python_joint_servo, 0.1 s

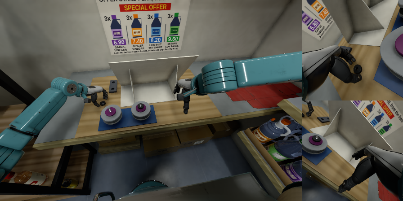R joints 109 55 -107 138 53 -78 89, 416 -191 173, 0 0 -100, 100 -1 0, 96, tips 15 -12 123, 24 104 125, 6 106 125. L joints 51 33 -44 81 52 -63 -1, 592 205 41, 0 0 -100, -87 50 0, 47, tips 15 -15 124, 23 -78 125, 6 -78 125. Torso joints 356. Base. Camera 129 -13 529, 65 -11 -75, -16 -99 0
right.servo_j([1.898, 0.965, -1.867, 2.411, 0.929, -1.356, 1.562])
right.gripper.move(0.096)
right.move_thumb(0.015, -0.012, 0.123)
right.move_index(0.024, 0.104, 0.125)
right.move_middle(0.006, 0.106, 0.125)
left.servo_j([0.897, 0.574, -0.763, 1.409, 0.906, -1.094, -0.009])
left.gripper.move(0.047)
left.move_thumb(0.015, -0.015, 0.124)
left.move_index(0.023, -0.078, 0.125)
left.move_middle(0.006, -0.078, 0.125)
torso.move(0.356)
base.move(0.000, 0.000, 0.000)

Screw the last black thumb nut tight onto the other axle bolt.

right.move_thumb(0.015, -0.012, 0.124)
right.move_index(0.024, 0.105, 0.124)
left.servo_j([0.882, 0.567, -0.767, 1.390, 0.899, -1.068, -0.020])
left.move_thumb(0.015, -0.016, 0.124)
left.move_index(0.023, -0.077, 0.125)
left.move_middle(0.006, -0.077, 0.125)
